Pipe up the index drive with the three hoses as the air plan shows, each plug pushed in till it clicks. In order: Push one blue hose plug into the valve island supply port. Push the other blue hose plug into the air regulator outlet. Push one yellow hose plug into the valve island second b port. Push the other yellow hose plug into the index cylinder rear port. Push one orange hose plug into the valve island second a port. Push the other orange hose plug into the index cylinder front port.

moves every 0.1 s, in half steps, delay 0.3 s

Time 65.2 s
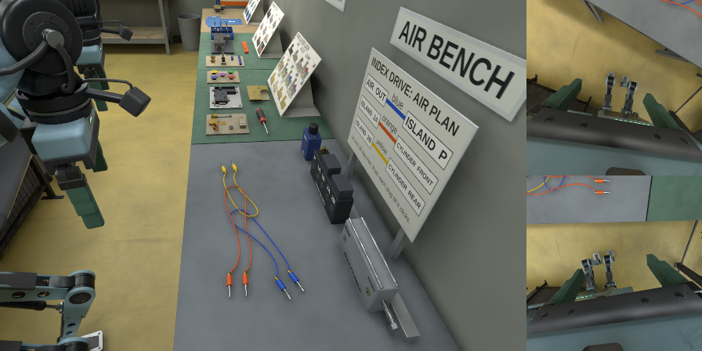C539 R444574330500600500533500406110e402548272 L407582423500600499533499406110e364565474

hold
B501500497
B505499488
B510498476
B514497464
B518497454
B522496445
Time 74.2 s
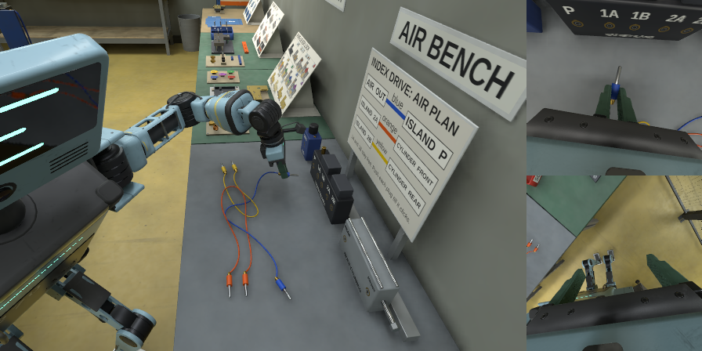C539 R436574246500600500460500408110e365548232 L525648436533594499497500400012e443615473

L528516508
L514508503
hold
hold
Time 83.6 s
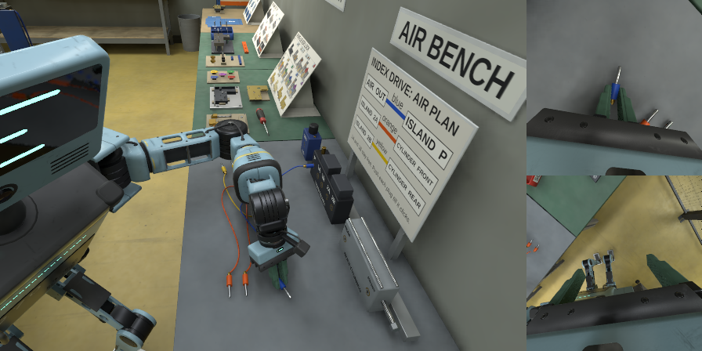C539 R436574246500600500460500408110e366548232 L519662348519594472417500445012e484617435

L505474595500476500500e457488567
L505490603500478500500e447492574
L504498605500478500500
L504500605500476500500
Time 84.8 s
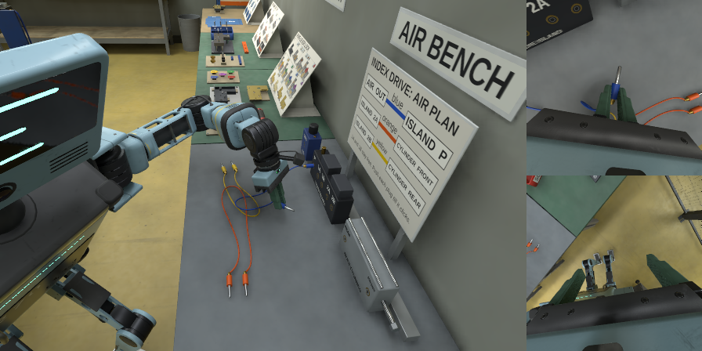C539 R436574246500600500460500408110e365548232 L520647402530594483452500412012e454614467

L502500606501476501500e455506520
L504500605500476500500e458510517
L504500605500476500500
L502500606501476499500
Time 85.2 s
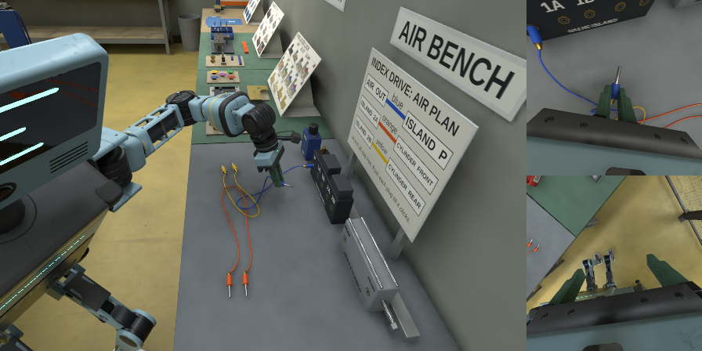C539 R436574246500600500460500408110e365548232 L521647425533594489468500405012e441613474

L502500606501476499500
L502500606500476500500
L504502605501478501500
L508504603503478500500e496504501
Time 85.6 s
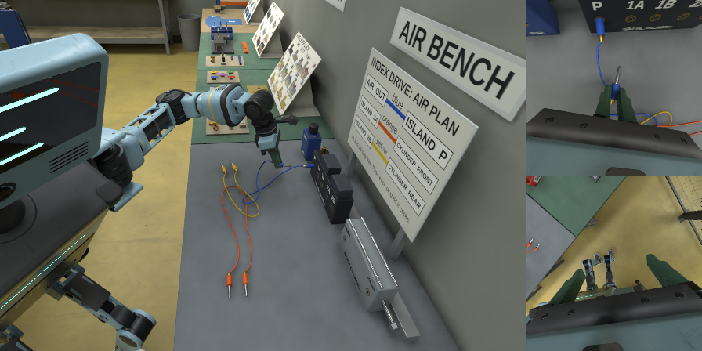C539 R436574246500600500460500408110e365548232 L521647448534594495486500401012e433615477

L522510589501478499500e514506497
L539520563501480499500
L546524536503486500500
L538520515
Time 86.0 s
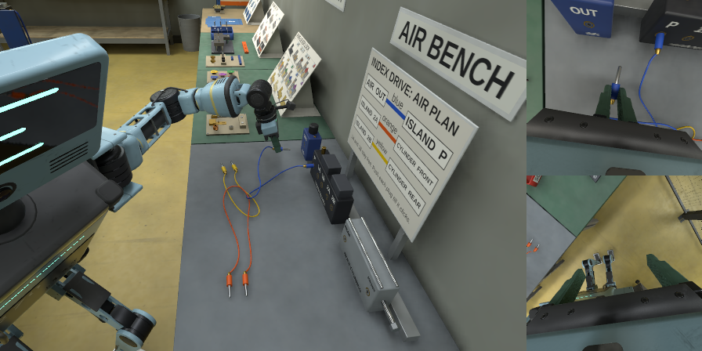C539 R436574246500600500460500408110e365548232 L522648471534594501503500400012e429615478

L523512503500498500500
L510506498
hold
hold
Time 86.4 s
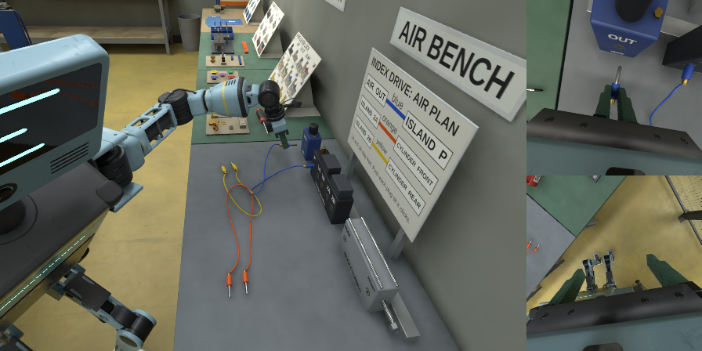C539 R436574246500600500460500408110e365548232 L530652481534594505513500401012e436615476

hold
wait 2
L509500508
L519500515500502503500
L520500511
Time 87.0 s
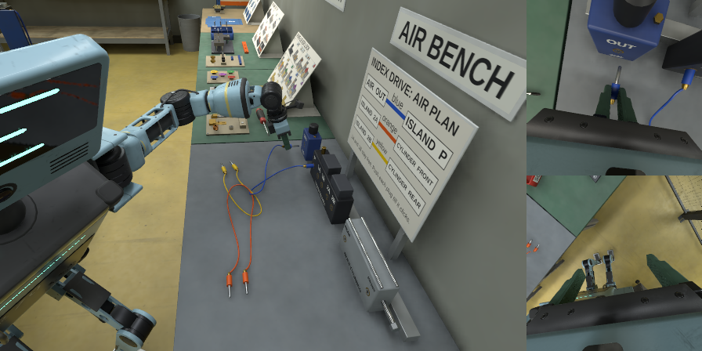C539 R436574246500600500460500408110e365548232 L531653481534594505514500401012e437615475

L517500506
L516498504
L514498503
L516500501
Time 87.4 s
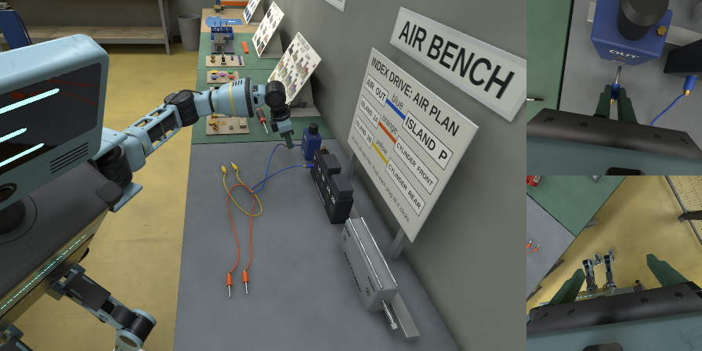C539 R436574246500600500460500408110e365548232 L534653483533594504513500401012e441614474

L517500503
L518500501
L520500503
L523500503
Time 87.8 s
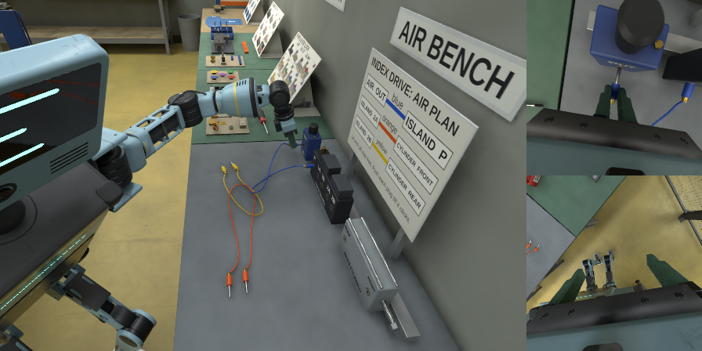C539 R436574246500600500460500408110e365548232 L538653484533594504513500401012e445614472

L528500503
L528500503
L533500504
L537500505
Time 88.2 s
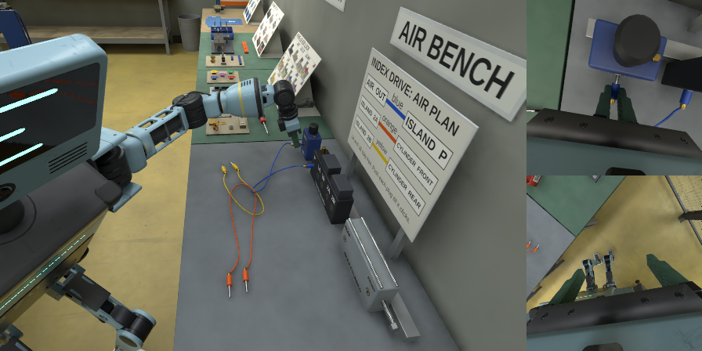C539 R435574246500600500460500408110e365548232 L541653484532595504513500401012e449614470

L537500505
hold
hold
L513498501
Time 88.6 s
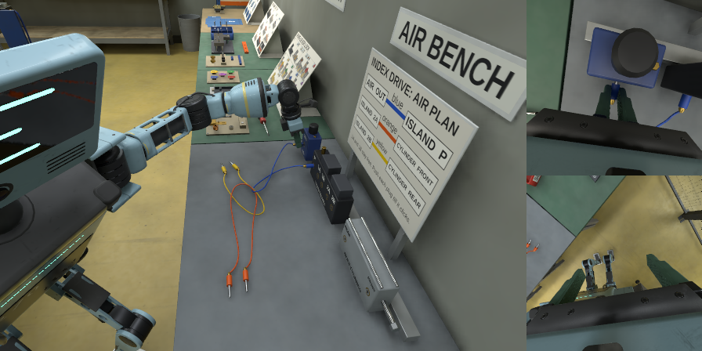C539 R435574246501600500460500408110e365548232 L543653484530595503513500401012e453614468

L506498500
L501498499
L497498497
L496498499
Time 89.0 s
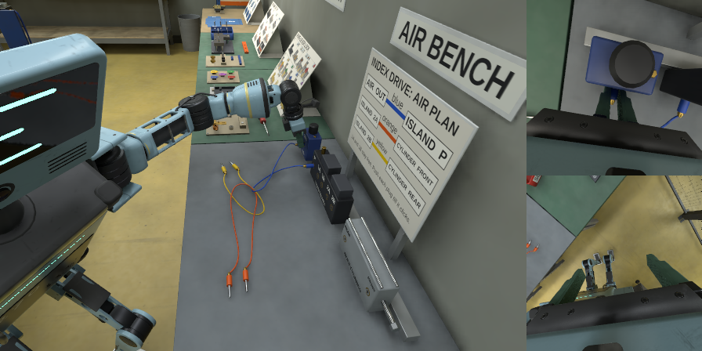C539 R435574246500600500460500408110e365548232 L544653484531595504513500401012e454614467

hold
hold
L497496497500500500518
hold
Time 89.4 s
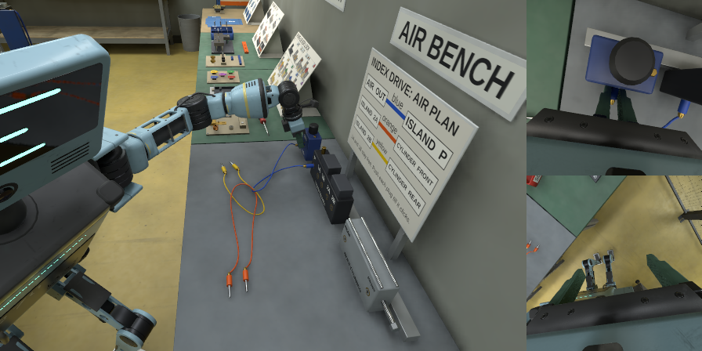C539 R436574246500600500460500408110e365548232 L544653484533594505513500401012e452614469

hold
L499500501
hold
hold
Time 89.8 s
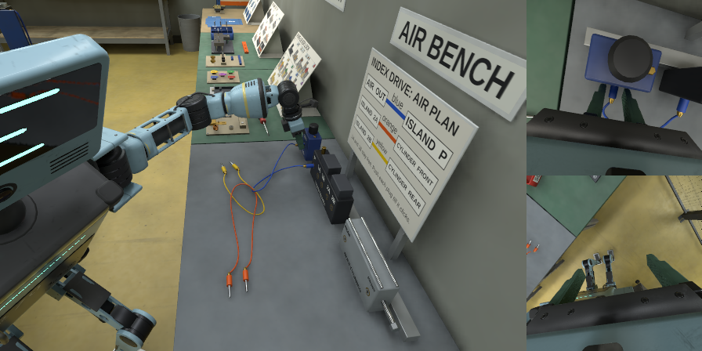C539 R436574246500600500460500408110e365548232 L544652484533594505513500401030e451614469

hold
L492482500500494500500
L479464499500488500500
L462452490500480500500
L450450485500474500500
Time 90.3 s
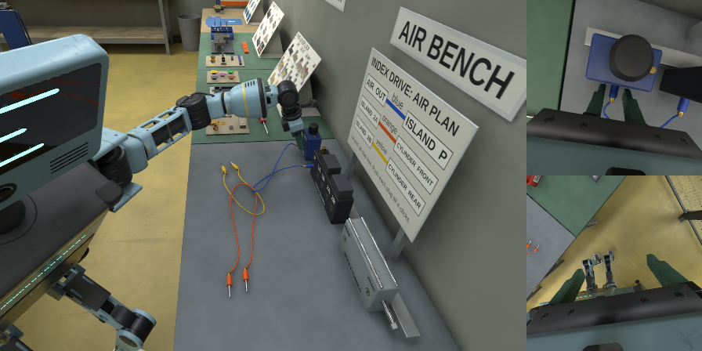C539 R436574246500600500460500408110e365548232 L544652484533594505514500401030e451614469

L450464485500468500500
L457482483500464500500
L462496482500464500500
L462500482500464500500
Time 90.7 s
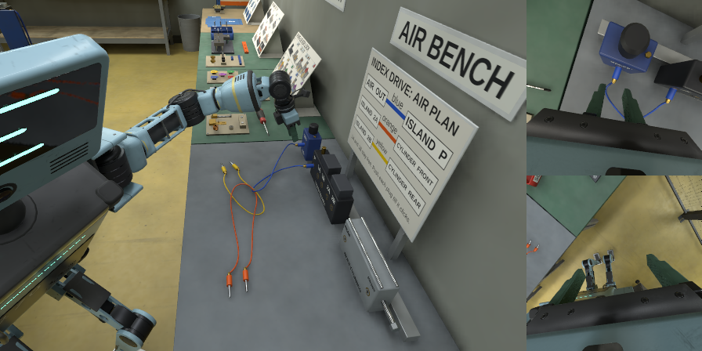C539 R436574246500600500460500408110e365548232 L535642482532594510530500405030e445614472

L462502482499464499500
L460504481499462499500e483506509
L460506481500462500500e486508506
L462504482500464500500
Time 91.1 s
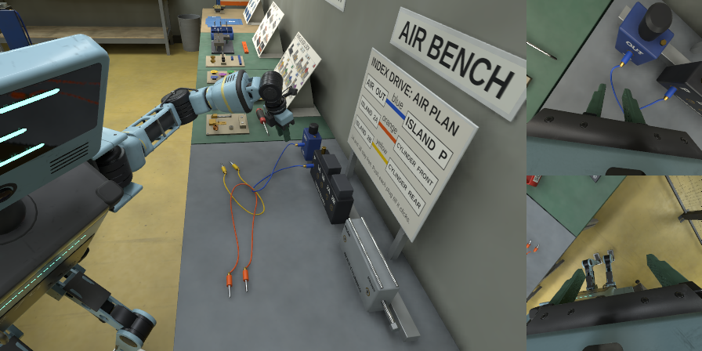C539 R436574246500600500460500408110e365548232 L526641478528594519555500416030e439613475

L460504481500464500500
L460504481500464500500
L460504481499462501500
L460504481499462501500
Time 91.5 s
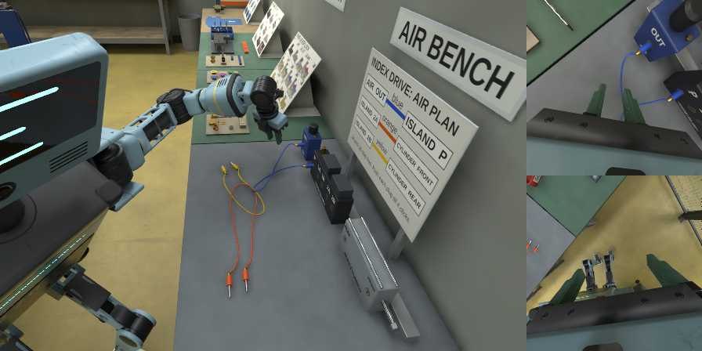C539 R436574246500600500460500408110e365548232 L517642474523594526576500435030e435615476

L459504479500464500500
L459504479500464500500
L460504481500462500500
L462504479500462500500e494486500
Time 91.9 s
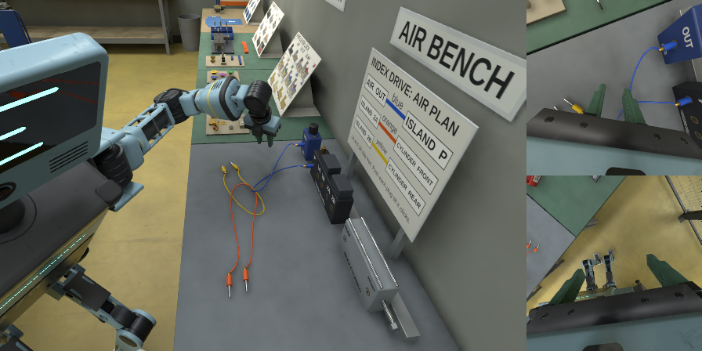C539 R436574246500600500460500408110e365548232 L509643470514594531591500459030e432614477

L460504478500464500500e490480502
L459506479500464500500e486482503
L459506479500462500500e486480503
L459506479500462500500e487476502
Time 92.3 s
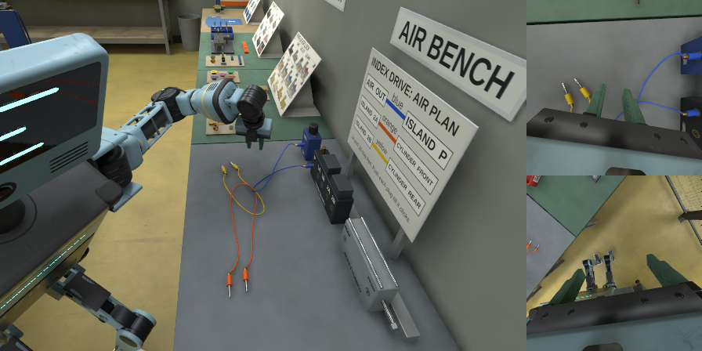C539 R436574246500600500460500408110e365548232 L500644465505594534599500486030e430613477

L460508478499464501500e490468499
L462510479499464501500e487466499
L469516483500462500500e490470499
L476522487500464500500e494472497
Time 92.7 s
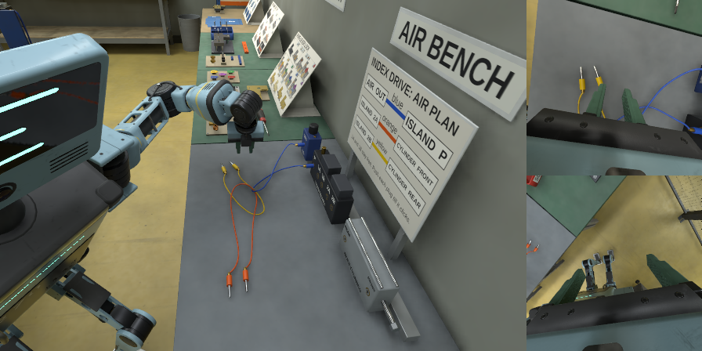C539 R436574246500600500460500408110e365548232 L491645460496594534599499514030e428609478

L484520493500468500500e499474496
L494516497500474500500e500480497
L499510499499484499500e503490497
L500504500e501496499
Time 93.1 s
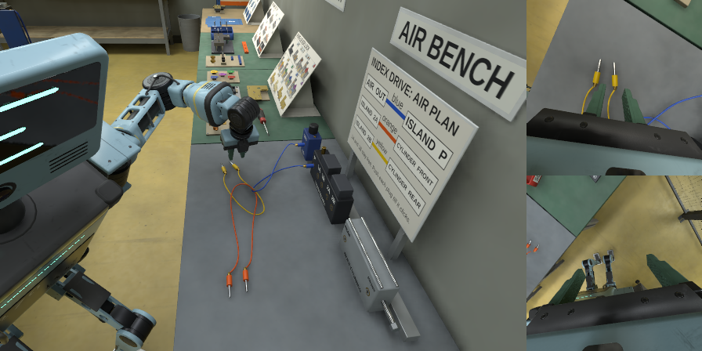C539 R436574246500600500460500408110e365548232 L485649457486594532592500540030e426602477

L500500500500500500500
hold
L501504501
L502522513500496500500e497486497
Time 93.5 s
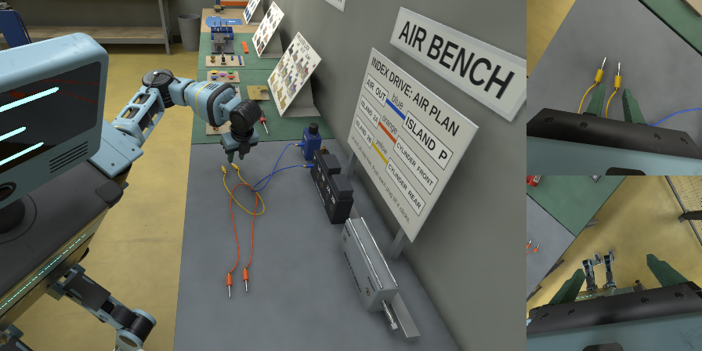C539 R436574246500600500460500408110e365548232 L484651456484594530587500549030e426599477

L503542523500492500500e496480496
L500550520500490500500
L500550511500488500500
L500538506500488500500
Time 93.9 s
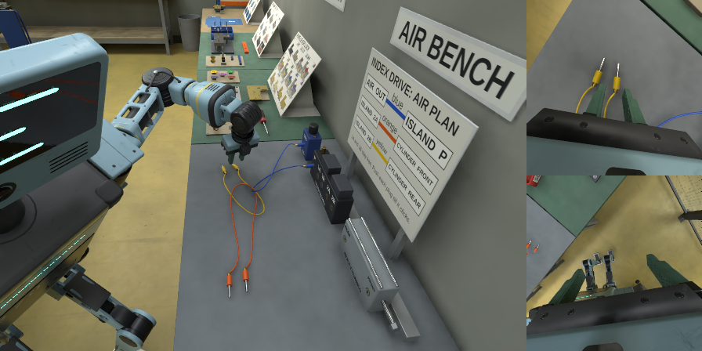C539 R436574246500600500460500408110e365548232 L484654458483594530586500551030e426598476

L500524500500492500500
L499510499500496500500
L500502500500498500500
hold
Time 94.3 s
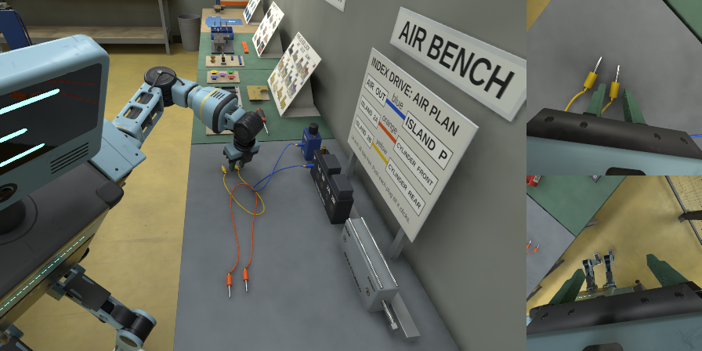C539 R436574246500600500460500408110e365548232 L485663461480594528581500558030e427597476

hold
L500504500500500500470
hold
hold
hold
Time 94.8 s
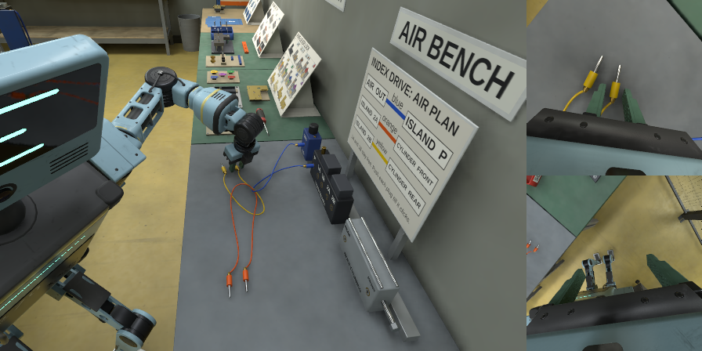C539 R436574246500600500460500408110e365548232 L485664460480594528581500559030e427597476

hold
hold
L501492501500504500500
L501474501500508500500
L504450499500514500500
